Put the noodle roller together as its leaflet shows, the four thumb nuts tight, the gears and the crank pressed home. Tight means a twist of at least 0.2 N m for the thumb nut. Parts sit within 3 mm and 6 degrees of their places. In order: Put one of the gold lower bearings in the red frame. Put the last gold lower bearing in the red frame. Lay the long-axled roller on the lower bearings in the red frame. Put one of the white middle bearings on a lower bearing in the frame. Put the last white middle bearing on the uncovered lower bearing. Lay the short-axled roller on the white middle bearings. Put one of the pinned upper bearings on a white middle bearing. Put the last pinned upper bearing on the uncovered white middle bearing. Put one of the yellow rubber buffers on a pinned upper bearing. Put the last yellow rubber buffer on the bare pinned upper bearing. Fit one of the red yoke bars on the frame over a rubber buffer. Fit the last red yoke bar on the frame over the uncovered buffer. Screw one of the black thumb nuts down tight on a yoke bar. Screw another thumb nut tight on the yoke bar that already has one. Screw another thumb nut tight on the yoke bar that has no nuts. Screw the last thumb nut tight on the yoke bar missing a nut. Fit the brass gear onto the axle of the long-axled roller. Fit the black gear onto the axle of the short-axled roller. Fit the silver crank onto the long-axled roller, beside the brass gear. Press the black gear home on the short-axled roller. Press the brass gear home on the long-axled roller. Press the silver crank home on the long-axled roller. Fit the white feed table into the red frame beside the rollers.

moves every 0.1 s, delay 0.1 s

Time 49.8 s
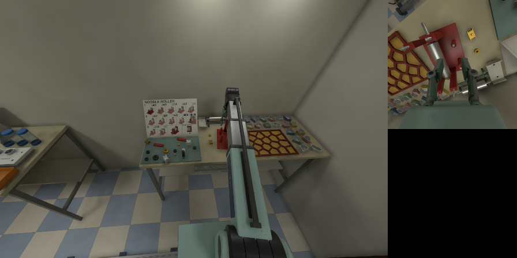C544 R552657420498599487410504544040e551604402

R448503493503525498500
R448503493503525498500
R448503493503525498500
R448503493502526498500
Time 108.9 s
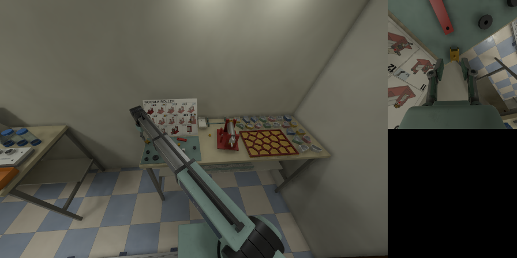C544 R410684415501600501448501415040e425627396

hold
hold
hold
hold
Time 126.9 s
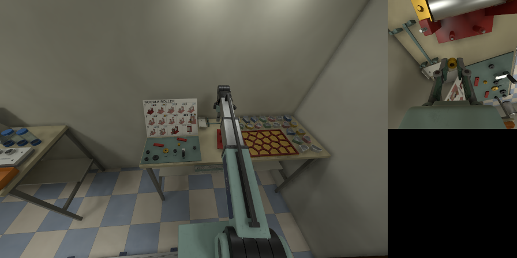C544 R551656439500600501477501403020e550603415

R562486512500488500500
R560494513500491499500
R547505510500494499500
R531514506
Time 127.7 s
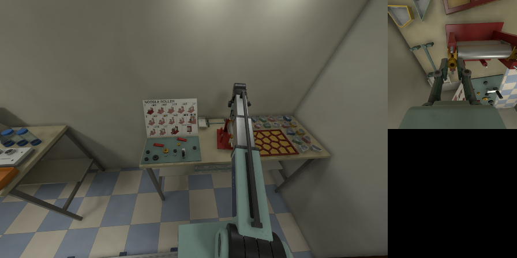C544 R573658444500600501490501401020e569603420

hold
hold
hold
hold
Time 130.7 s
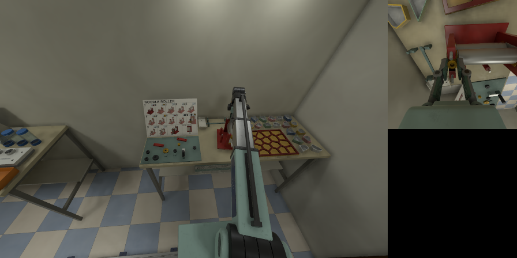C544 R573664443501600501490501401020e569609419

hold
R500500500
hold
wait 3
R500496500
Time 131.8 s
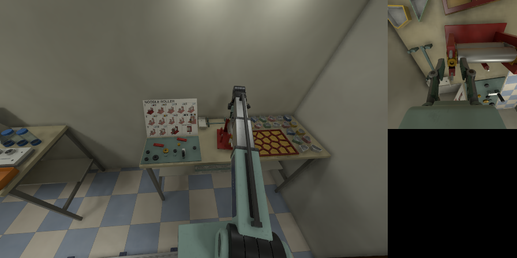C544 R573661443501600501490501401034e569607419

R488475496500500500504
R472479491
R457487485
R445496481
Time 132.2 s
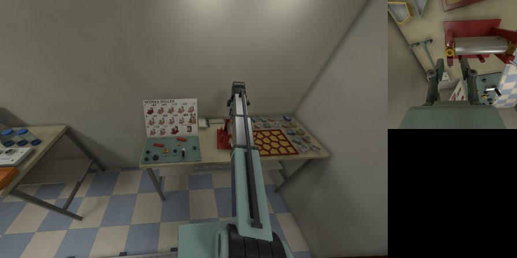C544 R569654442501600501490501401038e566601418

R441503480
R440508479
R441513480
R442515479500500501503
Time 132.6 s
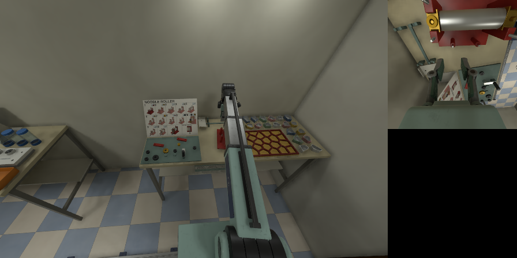C544 R551654435501600501490501401038e551601412

R443515478
R442515477
R441514477500500500497
R440514477
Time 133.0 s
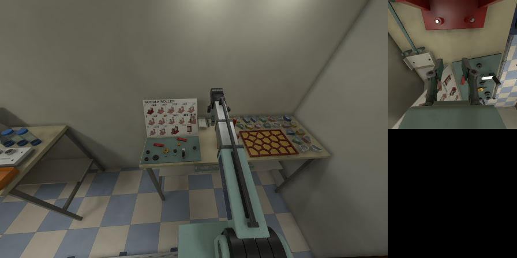C544 R533659429500600501490501401041e536605405

R440513477
R440514478
R441514480
R441515481
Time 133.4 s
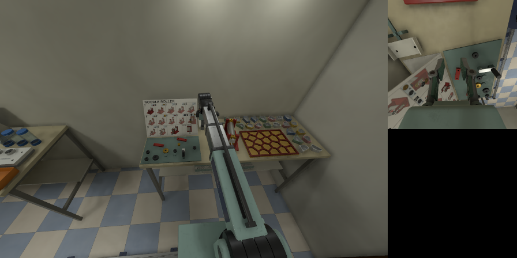C544 R514663421501600501490501401036e520609398

R440515481
R440516480
R441518480
R443522482
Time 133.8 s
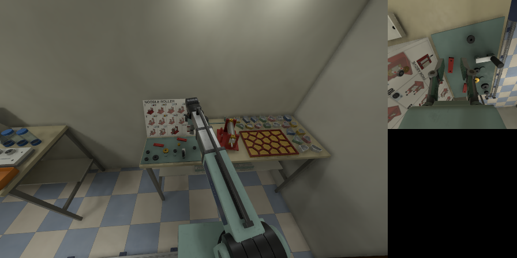C544 R495668415501600501490501401036e504613392

R446528484
R450532487
R456533489
R468531492
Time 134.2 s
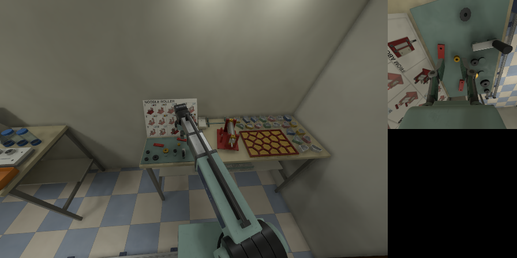C544 R479677410501600501490501401036e489619388

R480526495
R489520497
R494514498
R497509499
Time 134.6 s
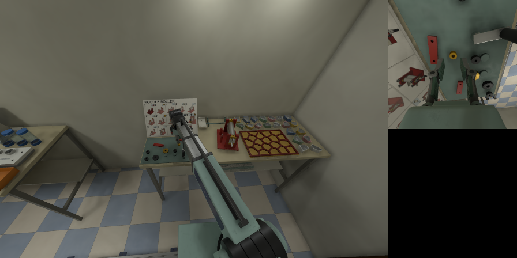C544 R472685409501600501490501401036e482627386

hold
hold
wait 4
R500503499
R500508499
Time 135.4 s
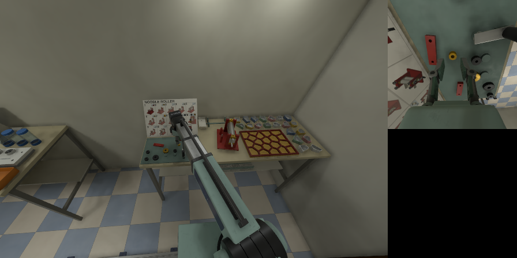C544 R471686408501600501490501401036e482629386

R500514499
R500518500
R500519500
R499519500
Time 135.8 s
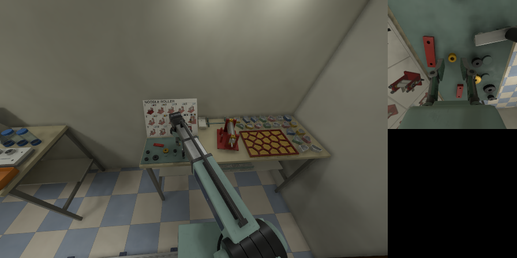C544 R471691408501600501490501401036e482633386

R500517500
R500513499
R500508500
hold
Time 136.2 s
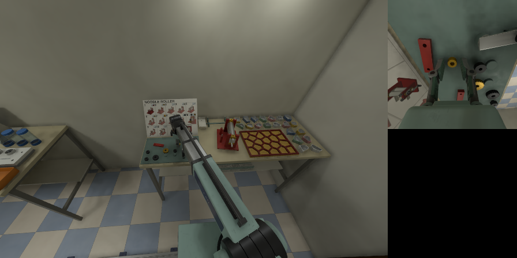C544 R471695408501600501490501401036e482637386

R500502500
hold
hold
hold
R500500500500500500475
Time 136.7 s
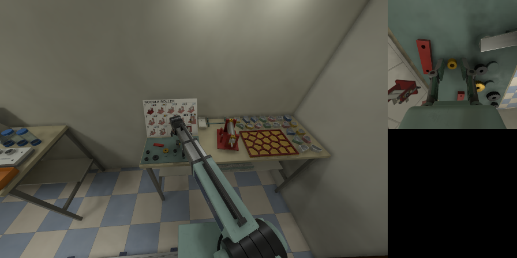C544 R471696408501600501490501401036e482637386

hold
hold
hold
hold
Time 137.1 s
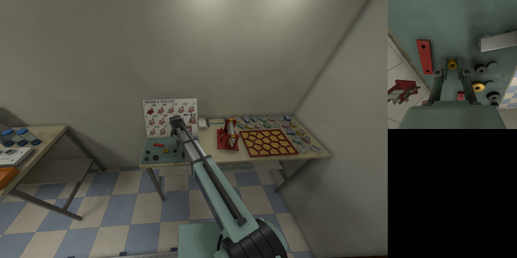C544 R471696408501600501490501401020e482637386

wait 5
R500494500
R500487501
R500476500
R502468500
R514463498
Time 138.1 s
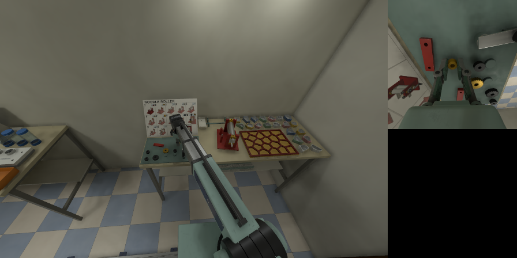C544 R471692408501600501490501401020e482635386

R529462498
R543463497
R550465497
R552466496
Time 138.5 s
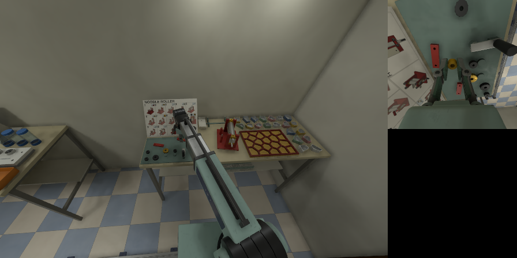C544 R480680408500600501490501401020e488625385

R552466496
R552465496
R552466496
R554470496
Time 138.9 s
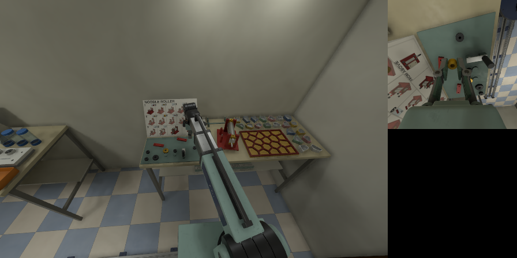C544 R496669407500600501490501401020e502616383

R555475496
R557481496
R558484495
R560487494
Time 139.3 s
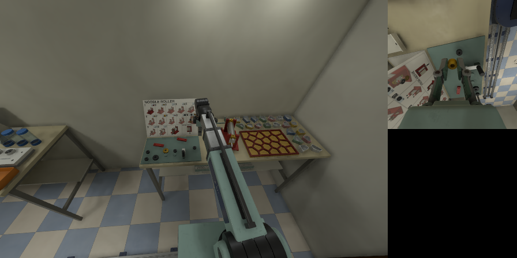C544 R513662405500600501490501401020e516609382

R561488494
R561488494
R561487495
R561487494
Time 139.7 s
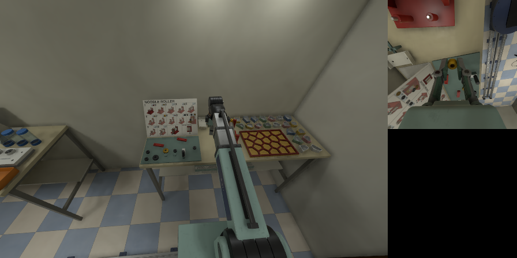C544 R532658404500600501490501401020e532605380

R562488494
R562488493
R563489493
R561494496
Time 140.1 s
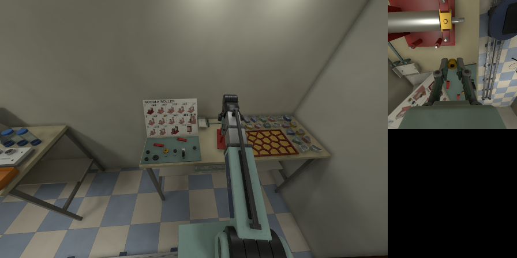C544 R552654402500600501490501401020e548602378

R557501500
R540509502
R523516503
R508518502
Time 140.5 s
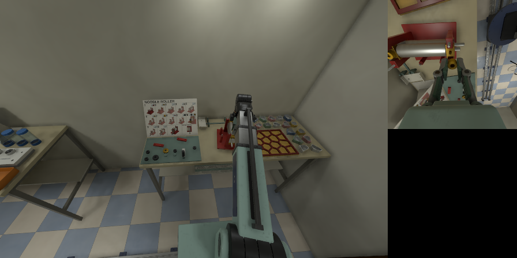C544 R568655402500600501490501401020e564602378

R502517501
R500514501
R500511500
hold
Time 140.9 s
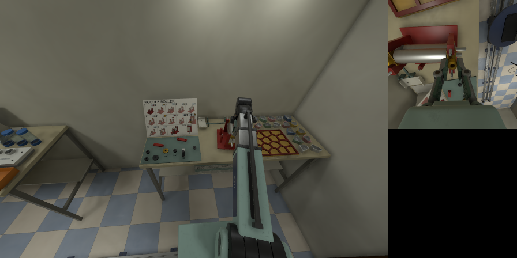C544 R569659402501600501490501401020e565606378

hold
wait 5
R499500501
hold
hold
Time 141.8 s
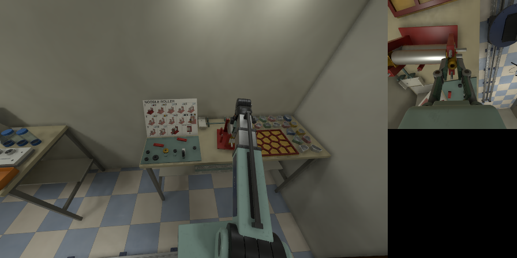C544 R569660402501600501490501401020e565607378

R500500502
R500500502
hold
R499501501
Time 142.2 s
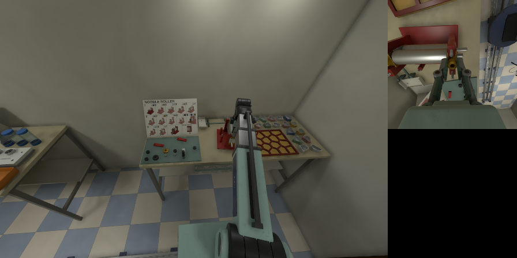C544 R569660403501600501490501401020e564607379

R499501501
R499502501
R500503501
R500504501
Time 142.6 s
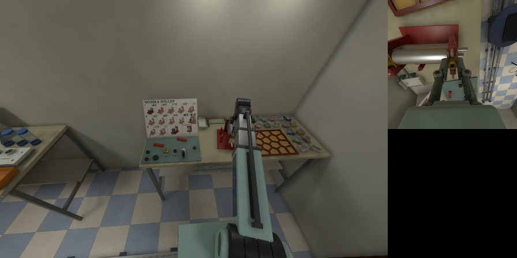C544 R569661403501600501490501401020e564607379

R500504500
R500504500
R500504499
R500505500
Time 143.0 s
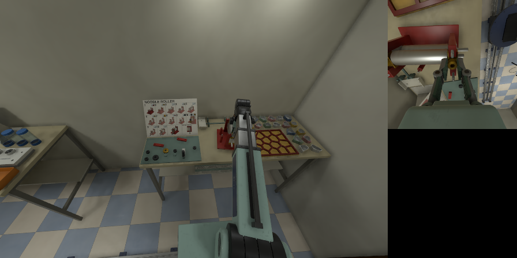C544 R569662403501600501490501401020e564608379

R500505500
R500505500
hold
hold
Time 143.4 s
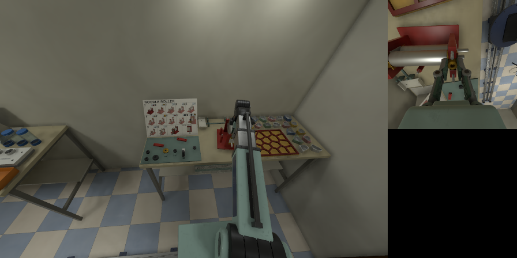C544 R569663403501600501490501401020e564610379

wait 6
R500500500500500500514
hold
hold
hold
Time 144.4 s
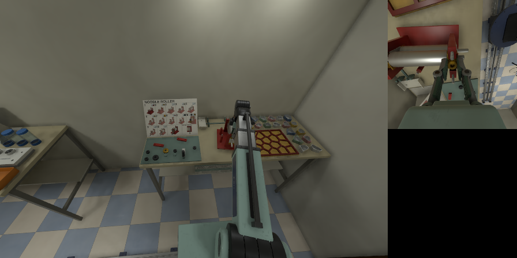C544 R569664403501600501490501401026e564610379

hold
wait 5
R500496500
R500492500
R500485500
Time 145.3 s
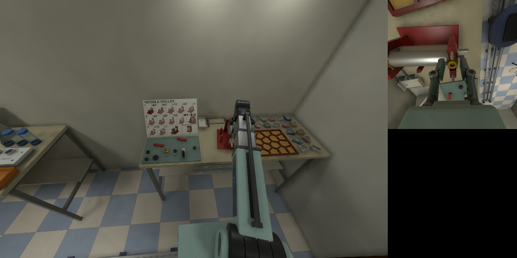C544 R569663403501600501490501401034e564610379

R499481500
R496476501
R489474502500500500504
R474478504
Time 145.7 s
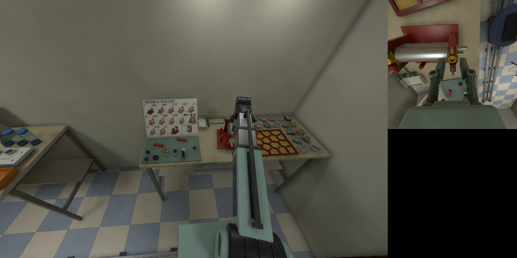C544 R568657403501600501490501401034e564605379

R459486506
R446495508
R440502509500501500500
R438509510500502501500
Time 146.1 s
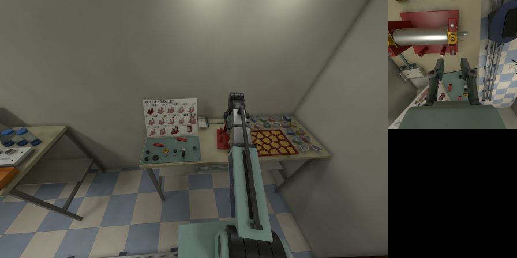C544 R553653405501600501490501401038e551601381

R439514512500503501500
R440517513500503501503
R441518514500503500500
R441519514500503500500
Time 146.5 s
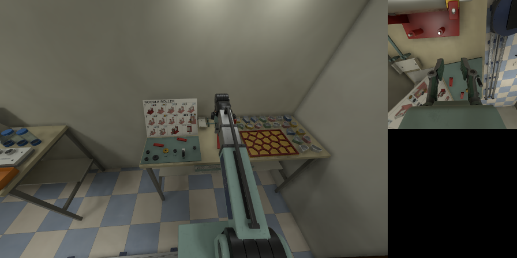C544 R535657409501600501487501401041e536605385

R441518514500504500495
R440518514500504501500
R440518514500504501500
R439519513500503501500
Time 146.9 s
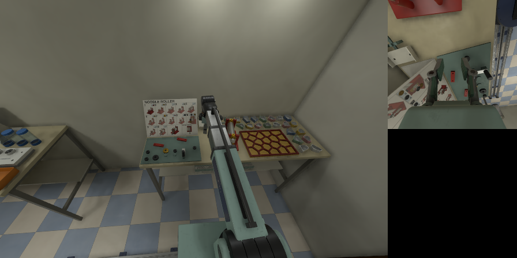C544 R516663413501600501482501402036e520609389

R439518513500503501500
R440519513500503500500
R442521513500503500500
R445526513
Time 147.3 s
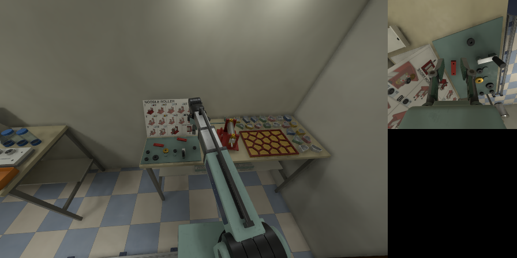C544 R499668417501600501480501402036e508613393

R448531512
R452535510
R457534509
R468530506
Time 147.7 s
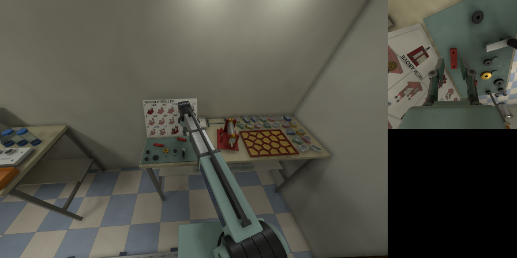C544 R483678420501600501478501402036e493620397

R480525503
R490519500
R495513499
R497508500
